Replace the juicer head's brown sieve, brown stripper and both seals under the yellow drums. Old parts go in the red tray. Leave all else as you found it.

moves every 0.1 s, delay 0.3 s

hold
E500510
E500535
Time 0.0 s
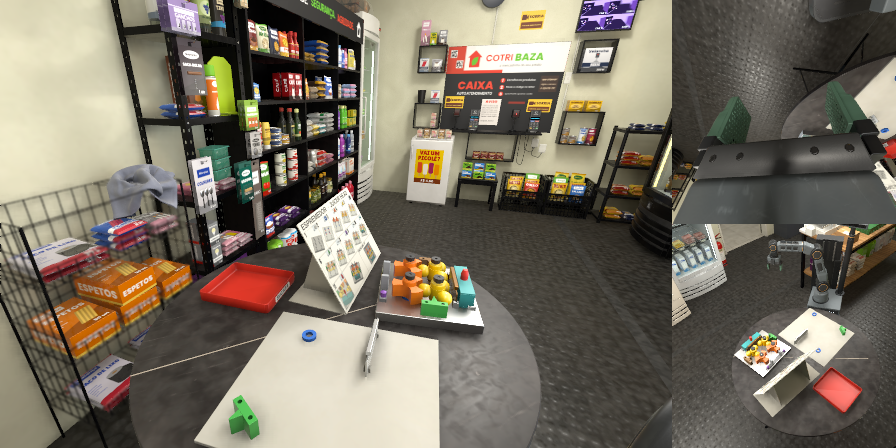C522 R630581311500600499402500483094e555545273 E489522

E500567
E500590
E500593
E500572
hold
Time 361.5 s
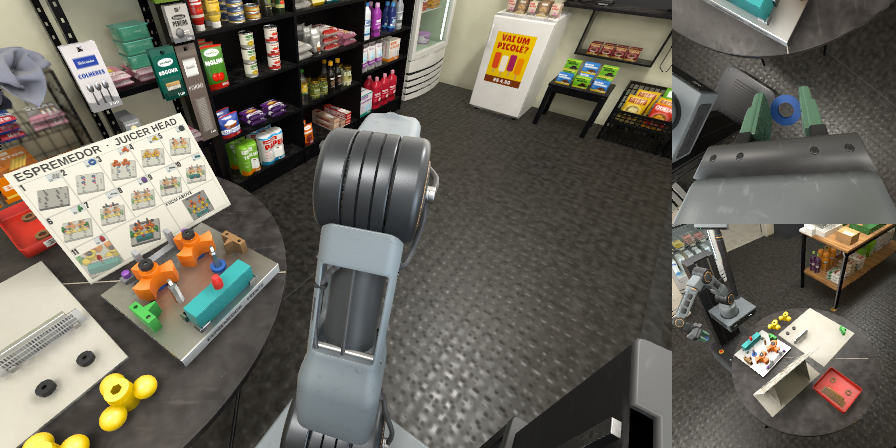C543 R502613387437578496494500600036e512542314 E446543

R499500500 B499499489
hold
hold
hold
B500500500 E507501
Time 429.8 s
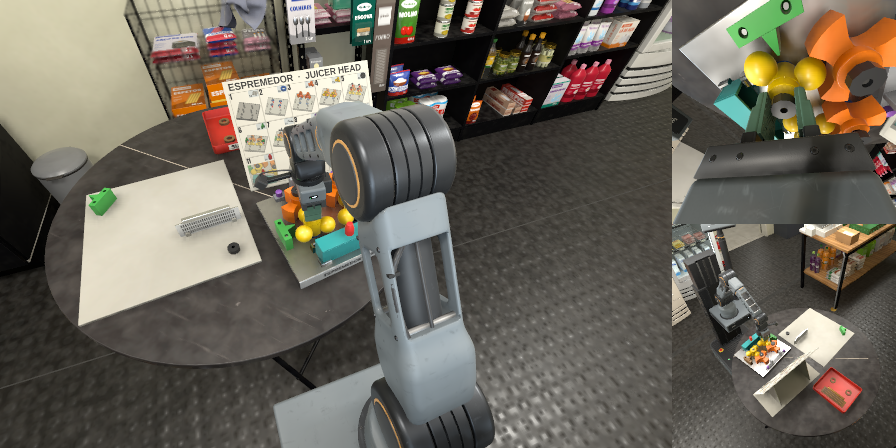C549 R490639384500600500485500599027e516546316 E480549

R500501501500551500500
R500501501500548500500
R500501501500531500500
R500501501500512500500
hold
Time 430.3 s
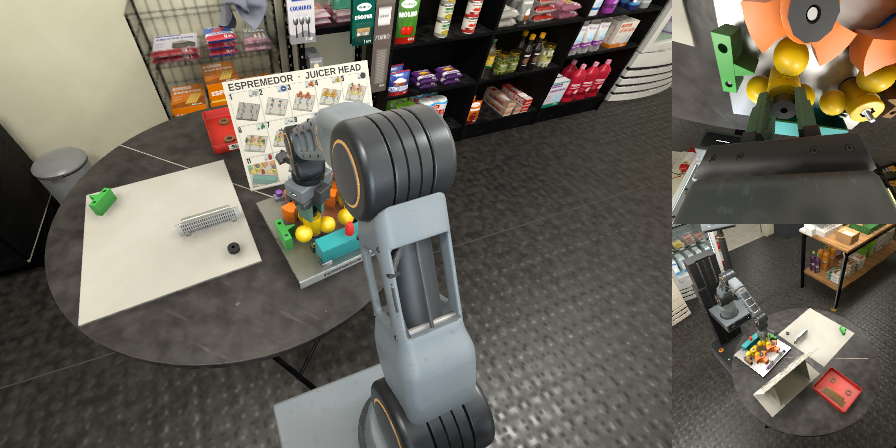C549 R489639384500600500571500571027e516546316 E480549

hold
R500501501500500500515
R500501501500500500512
hold
hold
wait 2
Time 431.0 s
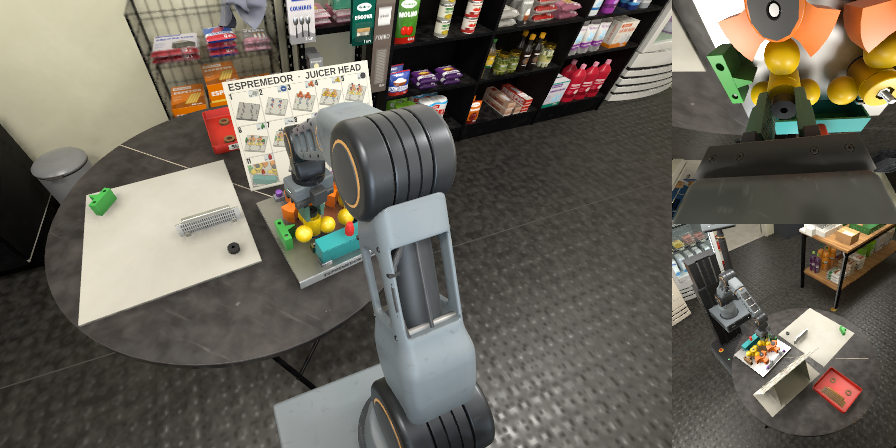C549 R489639384500600500583500556027e516546316 E480549

R500500500500496500500
R500500500500477500500
R500500500500456500500
R501499500500446500500
R501499500500445500500
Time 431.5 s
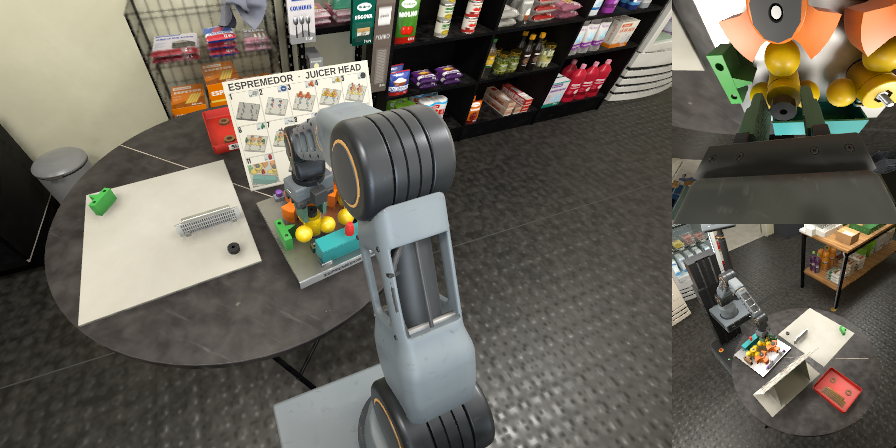C549 R489639384500600500580500561039e516547316 E480549

R500499500500444500500
R500500501500444500500
R500500500500444500500
R500500500500444500500
R499499499500444500500
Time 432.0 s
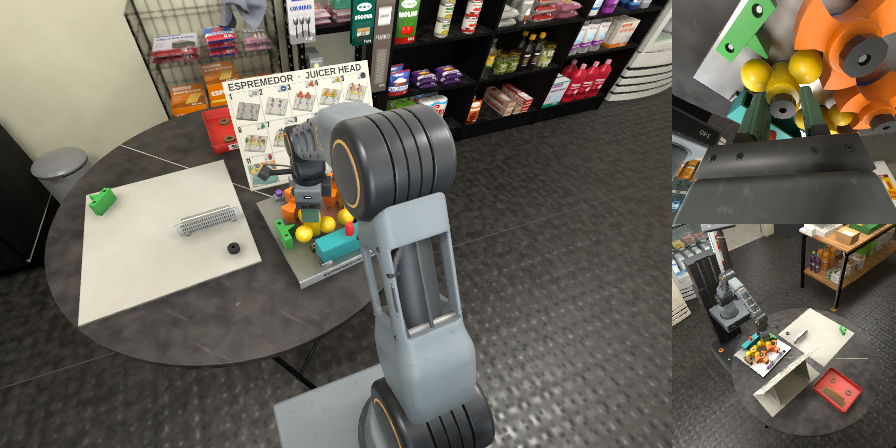C549 R490639384500600500494500600039e516547316 E480549

R499499500500445500500
R500500500500445500500
R500500500500444500500
R500500500500444500500
R500499500500444500500
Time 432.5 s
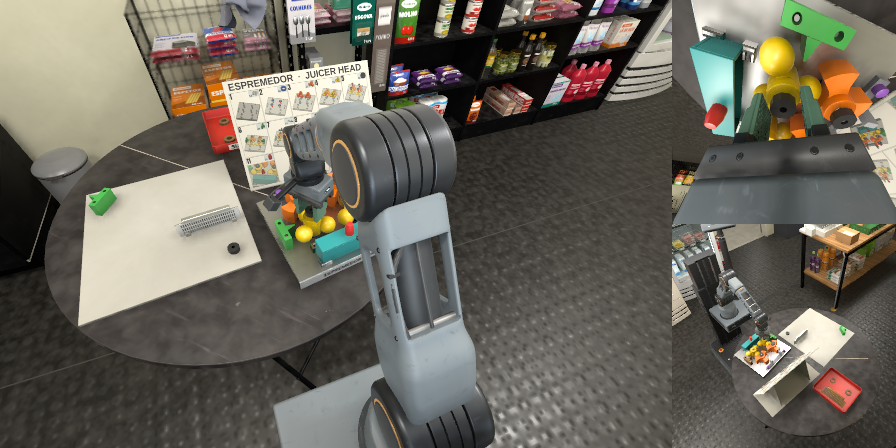C549 R490639385500600500412500548039e516546315 E480549

R500500500500444500500
R501500500500444500500
R501500500500445500500
R500500500500445499500
R500500500500444499500
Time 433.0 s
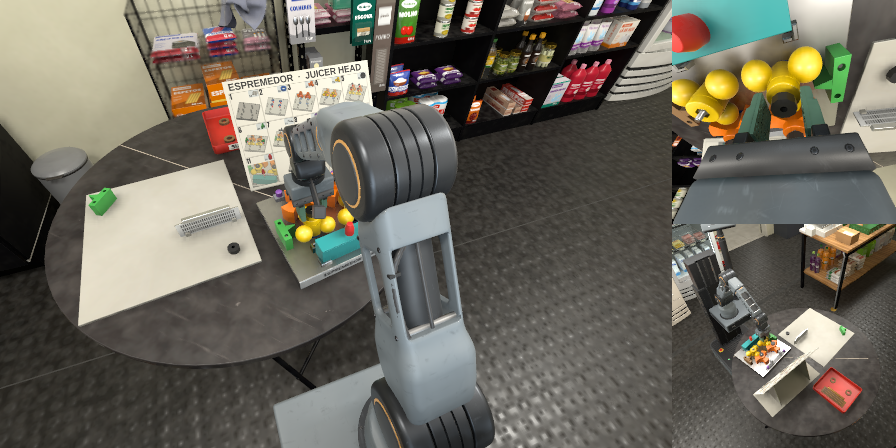C549 R490639385499600500414499450039e516546315 E480549

R500500500500444500500
R501500500500444500500
R500500500500444500500
R500500500500444500500
R500500500500444500500
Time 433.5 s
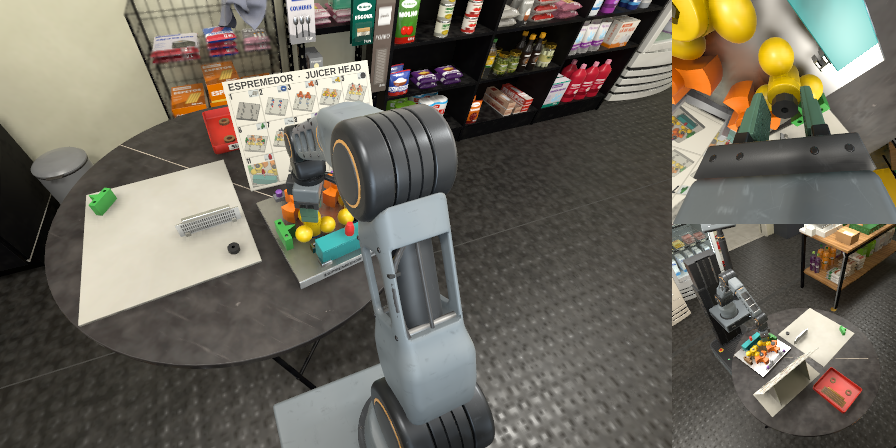C549 R490639385500600500497500400039e516546315 E480549

R500499500500445500500
R500499500500445500500
R500500500500444500500
R500500499500448500500
R500500500500467500500
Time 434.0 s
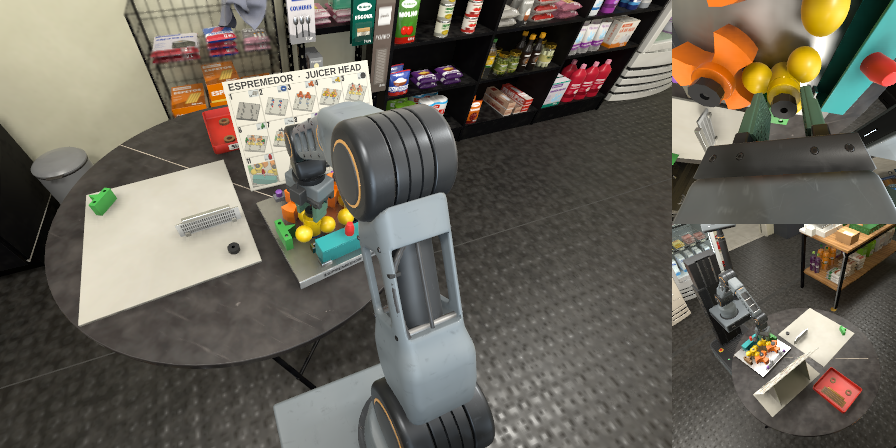C549 R489638385500600500584500445039e516546315 E480549

R500500500500487500500
hold
R500500500500500500461
hold
hold
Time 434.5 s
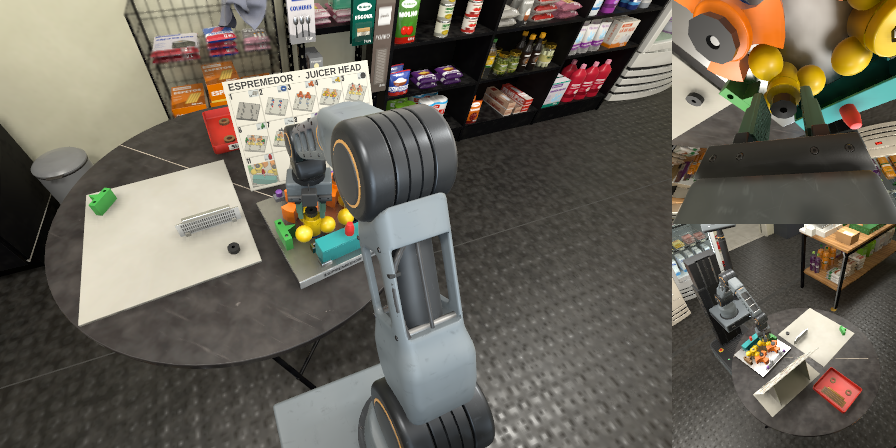C549 R489639384500600500600500503039e516546315 E480549

hold
hold
hold
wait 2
R500501500500521500500
R500501500500542500500
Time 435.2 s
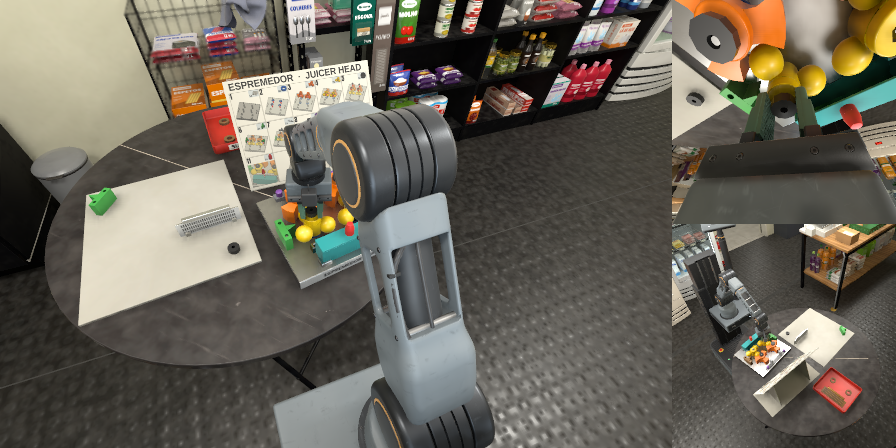C549 R489638384500600500600500503028e516546315 E480549

R500501500500551500500
R500501500500552500500
R500501500500552500500
R500501500500551500500
R499501500500551500500
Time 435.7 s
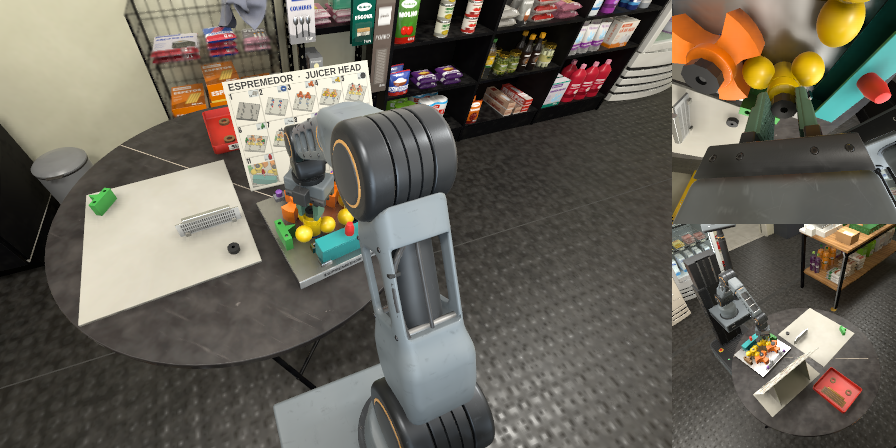C549 R489639385500600500585500448028e516546316 E480549

R499501500500552500500
R499501500500552500500
R499501501500552500500
R499501501500551500500
R499501501500551500500
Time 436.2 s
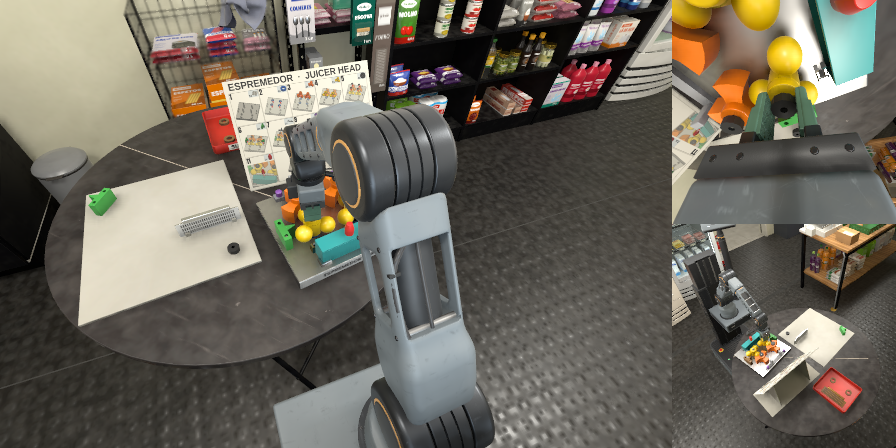C549 R489639385500600500508500400028e516546316 E480549

R499501501500552500500
R500501501500552500500
R500501501500552500500
R500501501500552500500
R500501501500551500500
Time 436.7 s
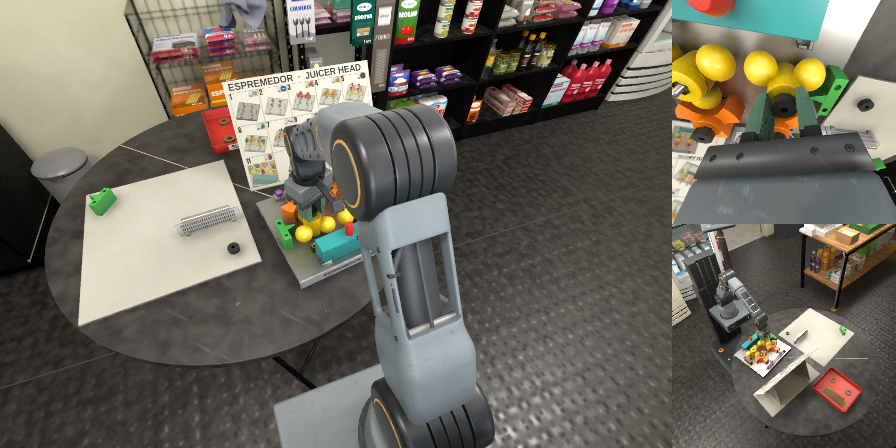C549 R490639385500600499424499435028e516546316 E480549

R500501501500551500500
R500501501500552500500
R500501501500552499500
R500501501500552499500
R500501501500551500500
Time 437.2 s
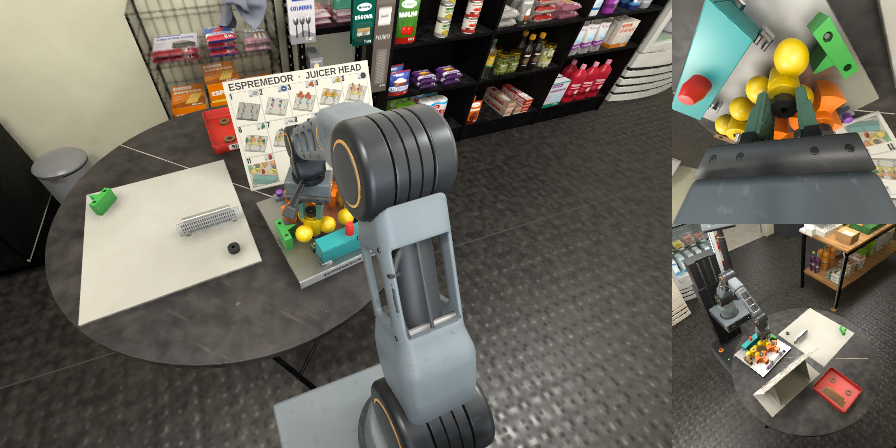C549 R490639385499600500403499523028e516546316 E480549

R501502501500551500500
R501502501500552500500
R501502501500552500500
R501502501500552500500
R501502501500552500500
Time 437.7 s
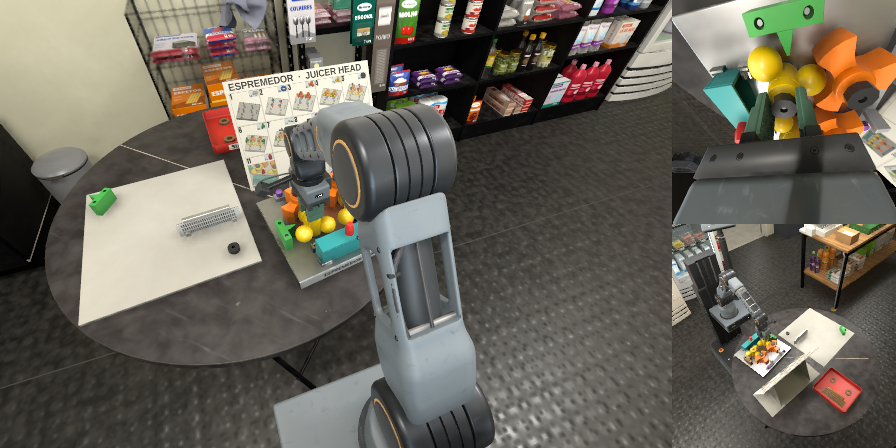C549 R490639384499600500462499592028e516546316 E480549

R501502500500551500500
R501502500500551500500
R501502500499548500500
R501502500499531500500
R501502500500512500500
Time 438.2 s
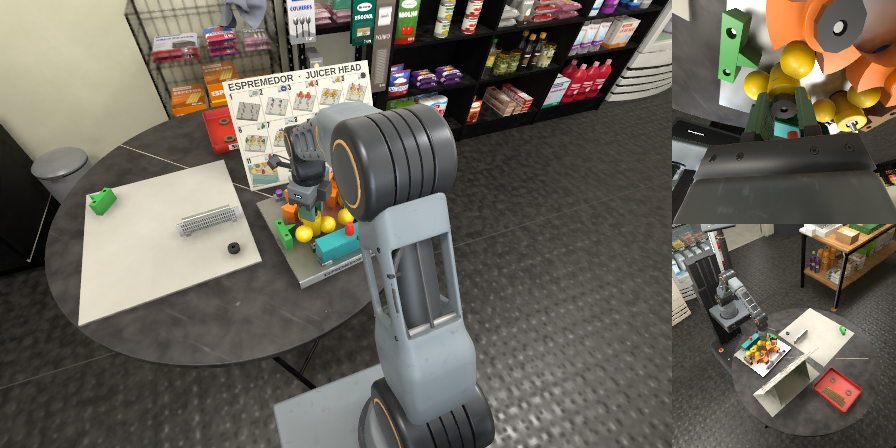C549 R490639384500600501552499585028e516546316 E480549

hold
hold
R501502500499500500515
R501502500499500500511
hold
R501501501500499500500
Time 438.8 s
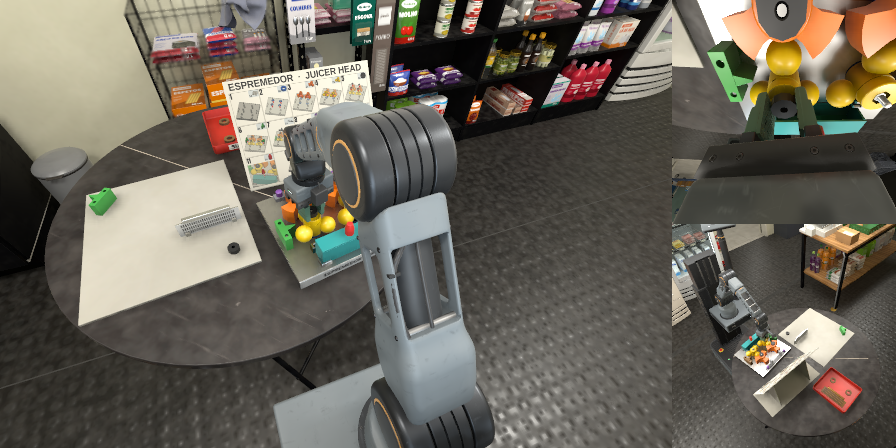C549 R489639384500600501580499560028e516546316 E480549

R500499500500496500500
R500499500500478500500
R500499500500457500500
R500500500500447500500
R500499500500445500500
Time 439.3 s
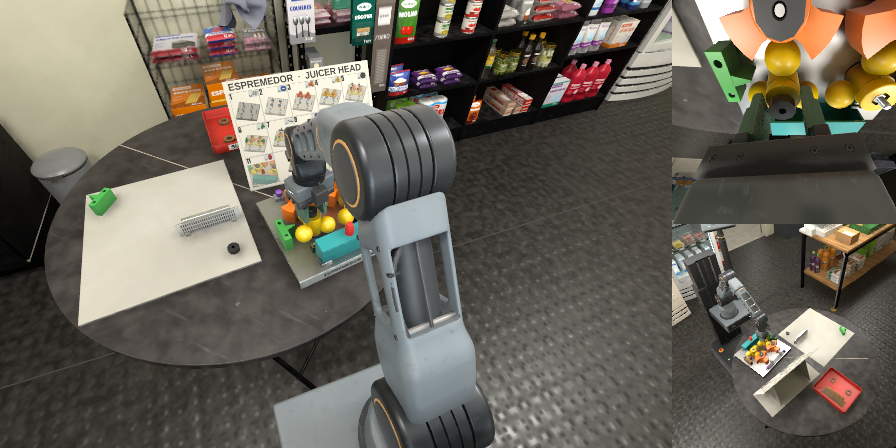C549 R490639384500600500579500562039e516547316 E480549

R500500500500445500500
R500500500500445500500
R500500500500446500500
R500500500500446500500
R500500499500445500500
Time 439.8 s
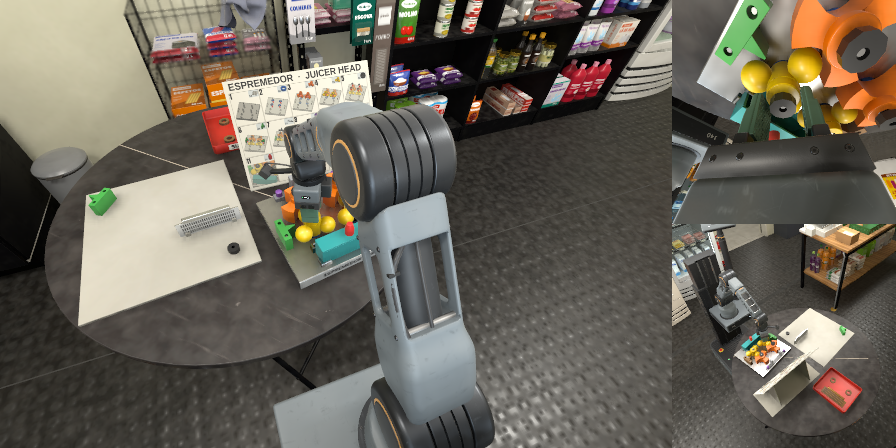C549 R490639384500600500501500600039e516546316 E480549

R500500499500445500500
R500499500500445500500
R500499500500445500500
R500500500499446500500
R500500500499446500500
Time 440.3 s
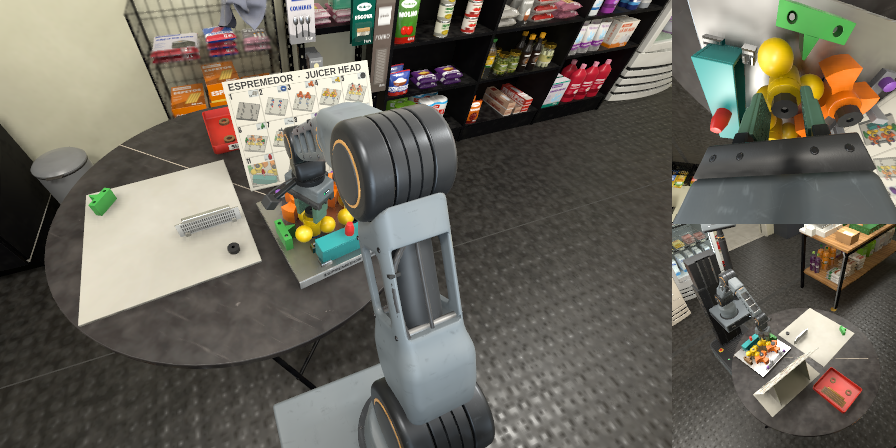C549 R490639384500600500416500555039e516546315 E480549

R500500500500445500500
R500500500500445500500
R500500500500445500500
R500500500500445500500
R500499500500446500500
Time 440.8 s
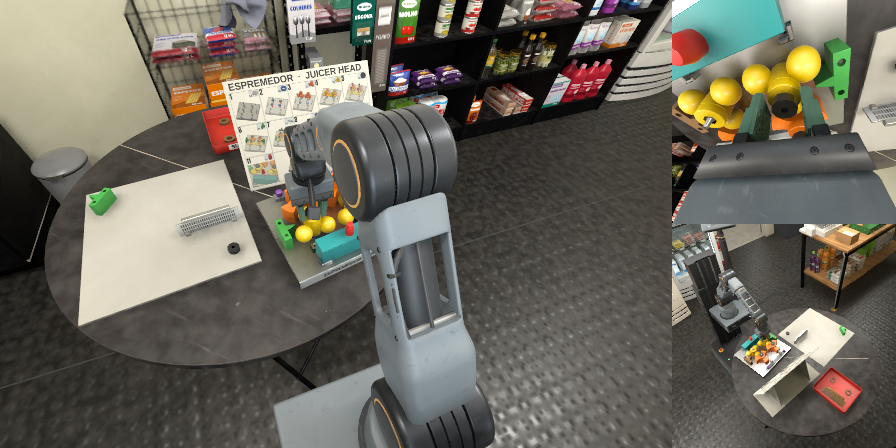C549 R490639385500600499409500459039e516546315 E480549

R499500500500446500500
R499500501500445500500
R500500501500449500500
R501499500500467500500
hold
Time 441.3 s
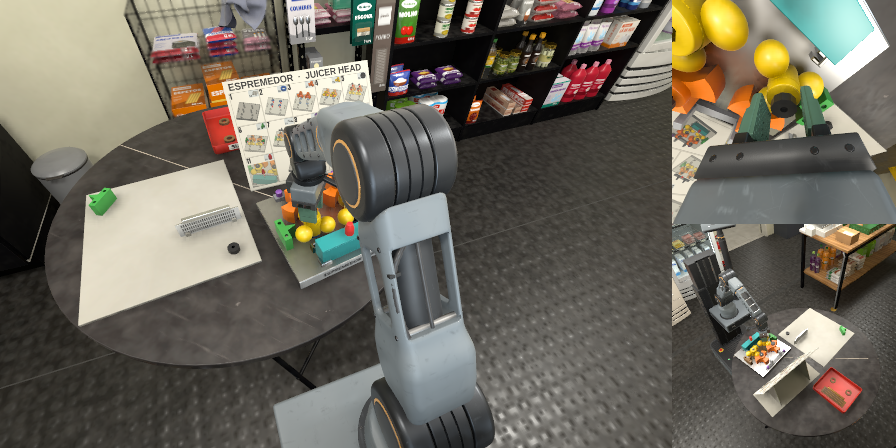C549 R490639385500600499484499401039e516546315 E480549

R500500500
R500500500500500500461
R500500500
hold
hold
